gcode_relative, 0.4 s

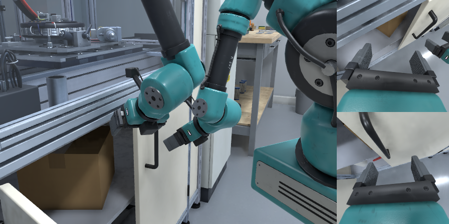R 587 142 230, 68 41 -61, 51 -86 0, 82. L 474 329 343, 76 9 -64, 2 -99 -11, 94. Camera -223 601 607, 84 -45 -29, -47 -88 0

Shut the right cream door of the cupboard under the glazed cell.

T1 G91 G1 X-15.1 Y-18.3 Z4.5 A-0.4 B0.1 C-1.2 S93.7
T2 G91 G1 X-0.1 Y0.0 Z0.0
